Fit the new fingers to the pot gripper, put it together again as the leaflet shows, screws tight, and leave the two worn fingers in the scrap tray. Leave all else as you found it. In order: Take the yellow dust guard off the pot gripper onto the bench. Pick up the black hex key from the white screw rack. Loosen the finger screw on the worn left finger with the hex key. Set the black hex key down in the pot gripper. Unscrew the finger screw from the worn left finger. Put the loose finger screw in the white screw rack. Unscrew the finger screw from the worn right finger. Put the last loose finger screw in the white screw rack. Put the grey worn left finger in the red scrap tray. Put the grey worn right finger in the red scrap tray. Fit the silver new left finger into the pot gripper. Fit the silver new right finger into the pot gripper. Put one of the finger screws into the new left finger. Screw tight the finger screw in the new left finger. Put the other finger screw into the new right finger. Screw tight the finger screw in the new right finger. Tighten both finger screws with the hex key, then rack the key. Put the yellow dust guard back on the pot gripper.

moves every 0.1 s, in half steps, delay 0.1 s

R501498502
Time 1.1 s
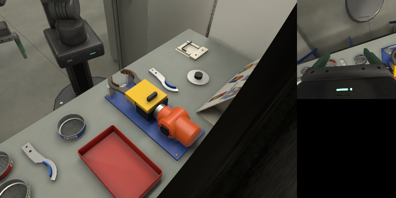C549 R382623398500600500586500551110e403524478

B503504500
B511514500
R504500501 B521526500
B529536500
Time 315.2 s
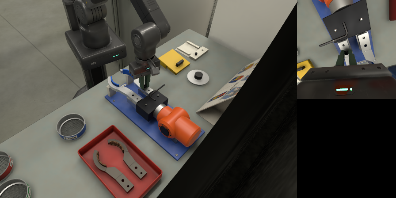C549 R501660406499600500413499451013e472534463

R499498502500500500497
R499498502500500500497
R499498502501500498497
R499498502501500498497
R499498502500500500505
hold
R499498502500502500500
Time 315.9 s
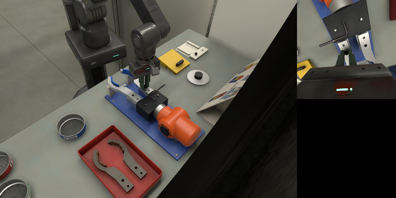C549 R501660406499600500413499452012e472534463

R499498502500520500500
R499498502500544500500
R499498502498572499500
R499498502498594499500
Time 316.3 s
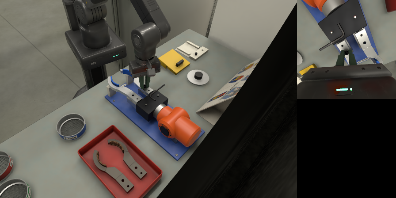C549 R501660406499600500404499472012e472535462

R499500502500602500500
R499500502500604500500
R499500502500606500500
R499500502501604498500
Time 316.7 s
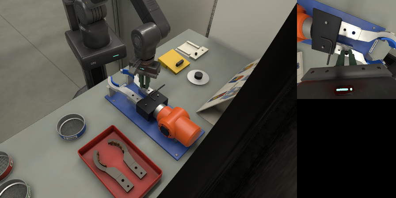C549 R501660406499600500411499546012e473534463

R499500502501604498500
R499500502500604500500
R499500502500604500500
R499500502500606500500
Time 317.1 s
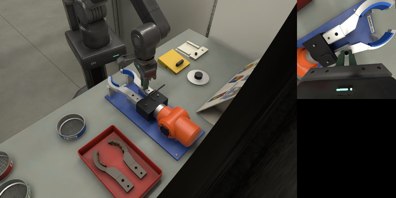C549 R501660406500600500469500595012e472534463

R498500501500606500500
R498498501500604500500
R499498502500604500500
R499498502500604500500
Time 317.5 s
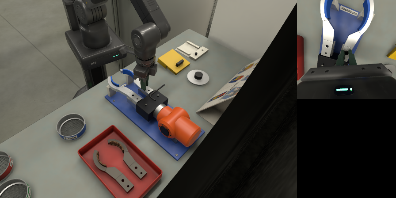C549 R501661406500600500545500589012e473535462

R499500504500604500500
R499500504500604500500
R499500504500604500500
R499500502501606498500
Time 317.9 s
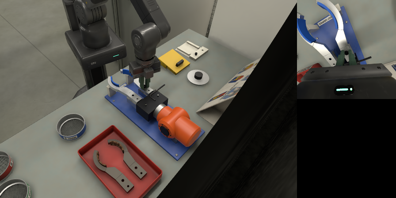C549 R501661406500600500595500532012e473535462

R499500502501606498500
R499500502500604500500
R499500502500604500500
R499500502498604499500
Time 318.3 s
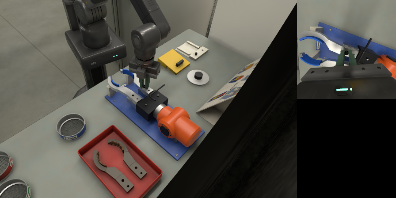C549 R501661406500600500590500456012e473535462

R499500502498604499500
R499500502500604500500
R499500502501604498500
R499500502501606498500
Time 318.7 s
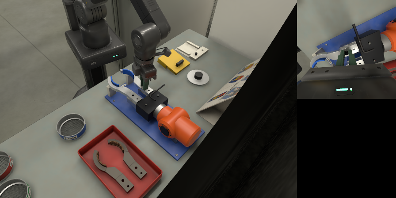C549 R501661406499600500533500406012e473535462

R499500502500606500500
R499500502500600500500
R499500502498582499500
R499500502498560499500
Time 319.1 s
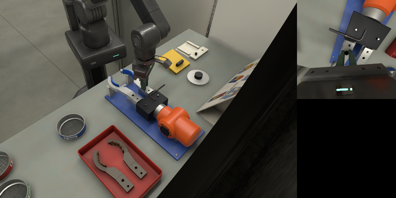C549 R501661406500600500460500408012e473535462

R499498502500532500500
R499500502500512500500
hold
hold
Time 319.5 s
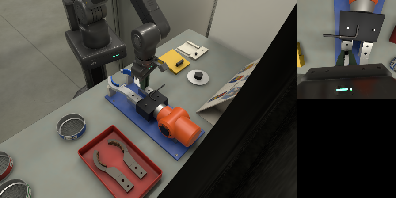C549 R501661406499600499441499419012e473535462

R499500502500498500514
R499500502500498500508
hold
hold
hold
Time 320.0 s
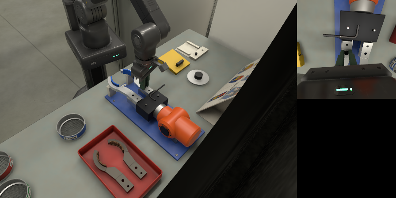C549 R501661406499600500442499419021e473535462

hold
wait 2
R499500502500480500500
R499500502500454500500
R499500502500426500500
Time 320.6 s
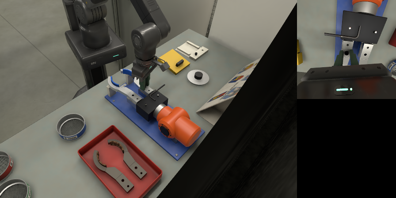C549 R502661406499600500451499413020e473535462

R498500501500406500500
R498500501500398500500
R498498501500396500500
R498498501500396500500
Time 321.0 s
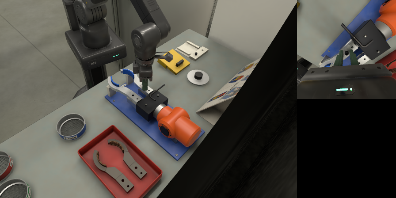C549 R502661406500600500517500402020e473535462

R498498501500396500500
R499498502500396500500
R499498502500396500500
R500498500500394500500
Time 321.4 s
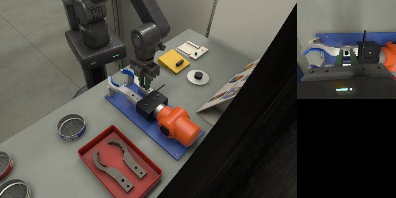C549 R501661406500600500581500442020e472534463

R498498499500394500500
R498498501500396500500
R498498501500396500500
R499498502500396500500
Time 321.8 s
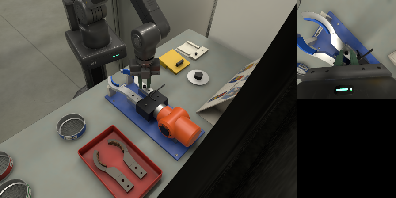C549 R501660406500600500599500516020e472534463

R499500502500396500500
R499500502500396500500
R498498501500396500500
R498498501500396500500
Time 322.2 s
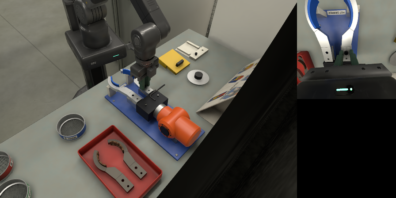C549 R501661406500600500559500581020e472535462

R498498501500394500500
R499498502500394500500
R499498502498396499500
R499498502498396499500
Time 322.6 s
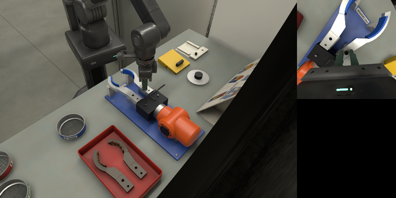C549 R501660406500600501485499599020e472535462

R498498501500396500500
R498498501500396500500
R498500501500396500500
R499500502500396500500
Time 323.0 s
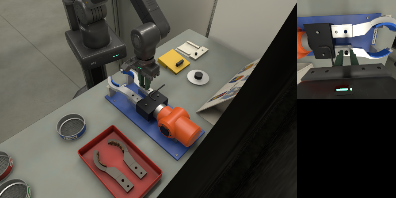C549 R501660406500600500420500560020e472534463

R499498502500396500500
R499498502498394499500
R498498501498398499500
R498498501500418500500
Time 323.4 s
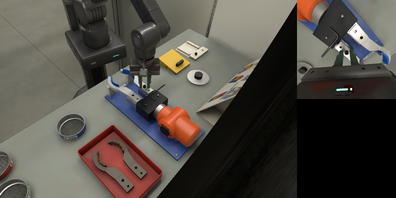C549 R502660406500600500401500486020e472534463

R498498501500440500500
R499500502500468500500
R499500502500490500500
hold
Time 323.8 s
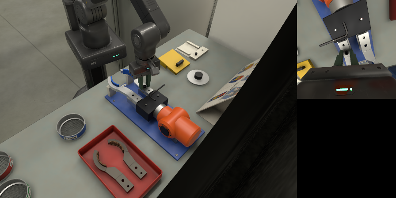C549 R502661406500600500413500451020e472534463

hold
R498498501500500500496
hold
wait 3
R499498502500500500496
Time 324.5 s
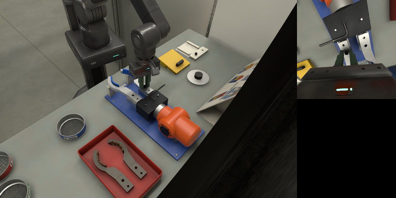C549 R501660406499600500413499451016e472534463

hold
R499498502500500500497
hold
R499498502500500500497
R499498502500500500497
R499498502498500499497
R499498502498500499497
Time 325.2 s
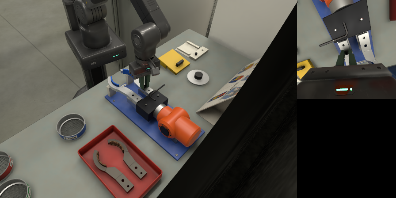C549 R501660406499600500413499451012e473535462

R499498502500500500497
R499498502500500500497
R499498502501508498497
R499498502501522498497
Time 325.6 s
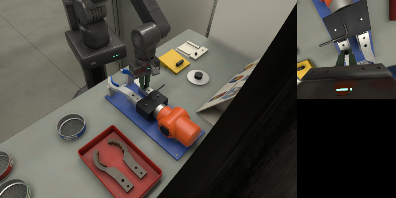C549 R501660406499600499413499451012e472534463

R499498502500542500505
R499498502500560500500
R499498502500570500500
R499498502500572500500
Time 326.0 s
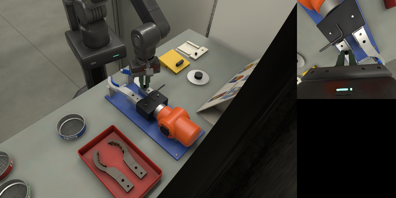C549 R501660406500600500402500478012e472534463

R499498502500572500500
R499498502500572500500
R499498502500572500500
R499498502500572500500
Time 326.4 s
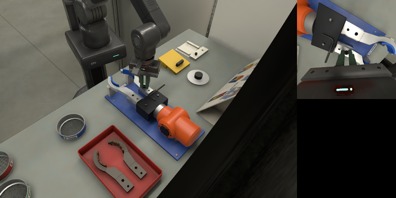C549 R501660406500600500405499531012e472534463

R499498502500572500500
R499498502500572500500
R499498502500574500500
R499498502500574500500
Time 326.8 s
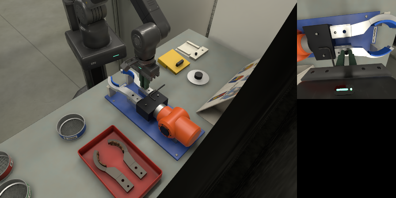C549 R501661406500600500435499576012e473535463

R499498502500564500500
R499498502500550500500
R499498502500532500500
hold
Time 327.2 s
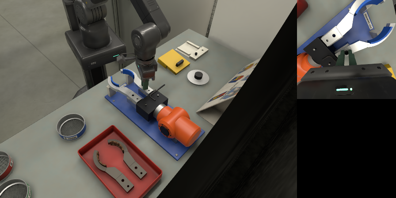C549 R501661406500600500476499597012e473535462

hold
hold
R499498502498514499500
R499498502498532499500
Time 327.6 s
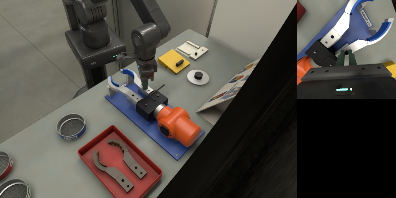C549 R501661406500600500482499598012e473535462

R499498502500550500500
R499498502501562498500
R499498502501568498500
R499500502500570500500
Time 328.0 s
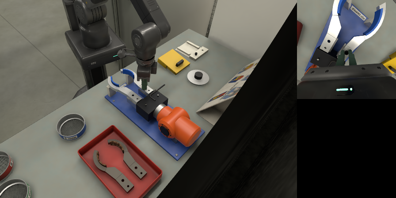C549 R501661406500600500516500599012e473534463

R499500502500570500500
R499500502500570500500
R499500502501570498500
R499500502501570498500
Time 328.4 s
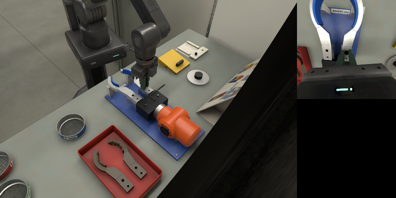C549 R501661406500600500563500577012e473535463

R497500503500570500505
R499500504500568500500
R499500504500556500500
R499500502500540500500
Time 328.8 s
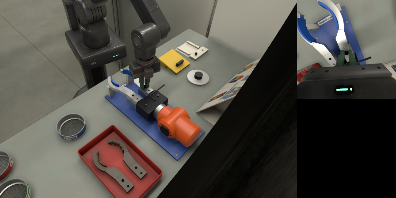C549 R501661406500600500593500536012e473535462

R499500502500522500500
hold
hold
hold
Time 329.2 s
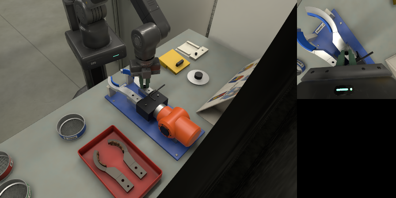C549 R501661406500600500598500518012e473535462

hold
R500500500501500498514
R500500500501500498512
hold
hold
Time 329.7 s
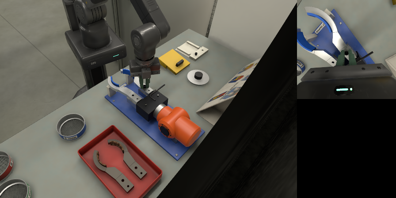C549 R501661406500600500598500518012e473535462

hold
hold
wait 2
R498488501500494500500
R499476504500486500500
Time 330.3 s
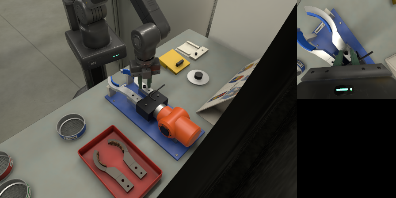C549 R501661406500600500598500518024e473535462

R505466510498478499500
R513466519500472500500
R524470530500468500500
R533478541500466500500
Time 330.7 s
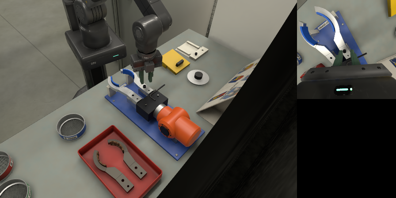C549 R503654408500600500594500535024e470532466

R541484550500464500500
R545492553500462500500
R546498556500462500500
R548500556500464500500
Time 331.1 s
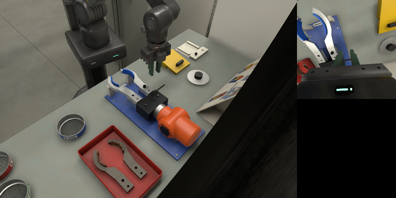C549 R513652419500600500581500559024e472530473

R548504556500464500500
R547506558500464500500
R547508560501464498500
R547508560502464499500
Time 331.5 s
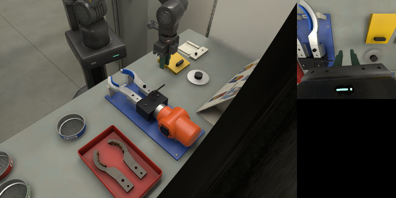C549 R525653432500600499559501581024e477530480

R547508558502464501500
R550508557500464500500
R549508559501462498500
R547508558501462498500
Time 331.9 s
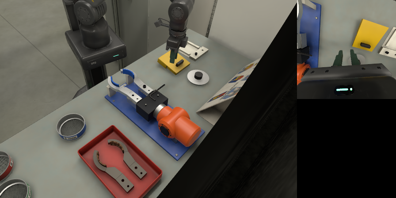C549 R535655443500600500538500593024e481532483

R547508558500464500500
R547508558500464500500
R547508558501464498500
R547508558501464498500
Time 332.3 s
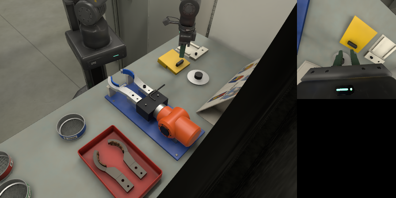C549 R546657455500600499511501599024e487534488

R547510558502464501500
R548510556502464501500
R546510556500464500500
R546514556501462498500
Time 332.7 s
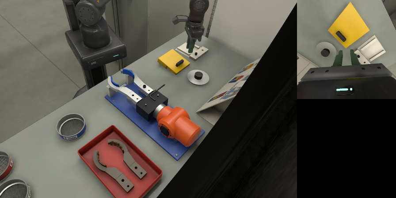C549 R556659468499600500484500599024e494537494

R546524554501462498500
R543534551500466500500
R535536542500472500500
R524536530501480498500
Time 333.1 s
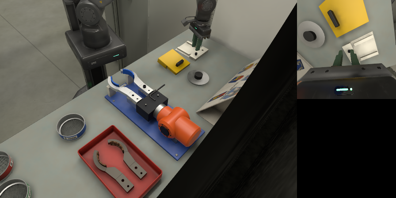C549 R567665479499600500458500591024e502542499

R512532516
R505528506
R499516502
hold
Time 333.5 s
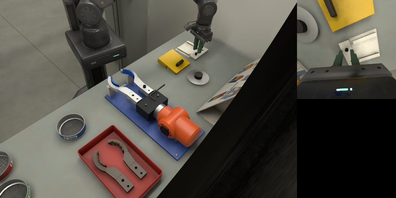C549 R569672482500600500453500588024e508547501

hold
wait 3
R497498497
hold
hold
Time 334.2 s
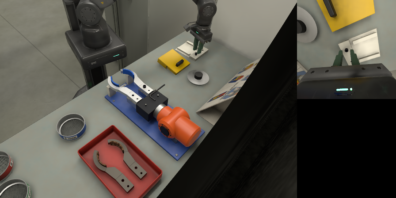C549 R569672482500600500453500588024e508547501

hold
R498500501
R498502501
R498506501
R498508501
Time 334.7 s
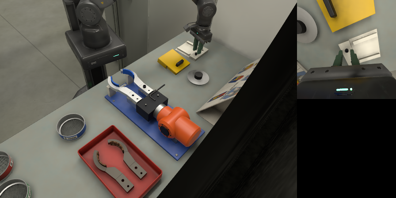C549 R569673482500600500453500588024e508547501

R498510499
R498512499
R498512499
R498508501
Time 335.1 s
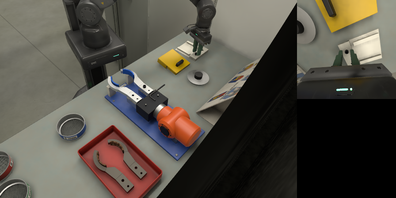C549 R569675482500600500453500588024e509548501

R498506501
hold
R498502499
hold
